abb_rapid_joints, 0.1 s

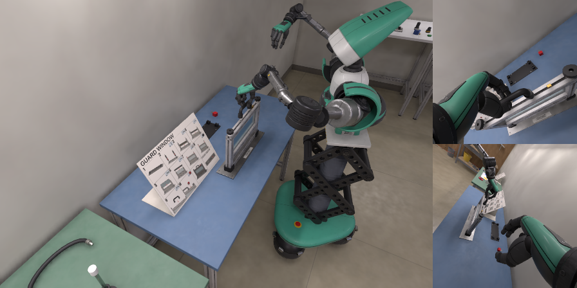R joints 137 97 -97 107 131 -84 -37, 371 -350 1212, 14 22 -97, 51 82 26, 44, tips 15 17 124, 23 76 126, 6 76 125, -10 40 66, -21 39 60. L joints 120 47 -103 119 74 -67 63, 479 78 1076, 0 0 -100, -97 25 0, 10, tips 15 -32 124, 24 -57 125, 6 -58 125, -10 -42 56, -22 -42 51. Torso joints 276. Base. Camera 330 1205 1791, 19 -73 -65, -97 -25 -1
T_ROB_R: MoveAbsJ [136.7,97.2,-96.9,107.3,130.6,-83.6,-37.0], vmax, fine, tool0;
T_ROB_R: g_MoveTo 43.7;
T_ROB_R: Set_thumb [14.8,17.3,124.3];
T_ROB_R: Set_index [23.4,75.9,125.8];
T_ROB_R: Set_middle [6.4,76.1,124.9];
T_ROB_R: Set_ring [-10.0,40.5,66.0];
T_ROB_R: Set_little [-21.5,39.0,59.8];
T_ROB_L: MoveAbsJ [119.9,47.2,-103.1,118.9,74.4,-67.1,62.5], vmax, fine, tool0;
T_ROB_L: g_MoveTo 10.4;
T_ROB_L: Set_thumb [14.5,-32.2,124.0];
T_ROB_L: Set_index [23.9,-57.0,125.4];
T_ROB_L: Set_middle [6.0,-58.2,124.8];
T_ROB_L: Set_ring [-10.1,-42.4,56.0];
T_ROB_L: Set_little [-22.1,-42.2,50.9];
Set_torso [275.6];
Set_base [0.0,0.0,0.0];

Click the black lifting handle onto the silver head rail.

T_ROB_R: g_MoveTo 43.8;
T_ROB_R: Set_thumb [14.4,17.3,124.3];
T_ROB_R: Set_index [23.9,76.2,125.8];
T_ROB_R: Set_middle [6.4,76.4,125.4];
T_ROB_R: Set_ring [-10.0,40.5,66.2];
T_ROB_R: Set_little [-21.2,39.0,59.8];
T_ROB_L: MoveAbsJ [119.6,47.0,-103.2,119.0,73.9,-66.8,63.0], vmax, fine, tool0;
T_ROB_L: g_MoveTo 0.0;
T_ROB_L: Set_thumb [17.4,-52.0,117.1];
T_ROB_L: Set_index [21.8,-46.4,121.5];
T_ROB_L: Set_middle [5.5,-50.0,121.0];
T_ROB_L: Set_ring [-10.2,-42.6,55.8];
T_ROB_L: Set_little [-21.5,-41.8,51.2];
Set_base [0.0,-0.1,0.0];
